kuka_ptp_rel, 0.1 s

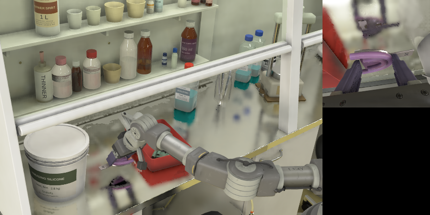R joints -24 89 -94 60 86 60 9, 764 -138 924, 42 -39 -82, 69 72 0, 62. Torso joints 84. Camera 523 1179 1869, 7 -87 -49, -99 -11 6

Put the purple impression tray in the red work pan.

PTP_REL {A1 -0.50, A2 -0.50, A3 0.44, A4 3.95, A5 2.94, A6 -2.11, A7 -5.98}
GRIP(52.2)
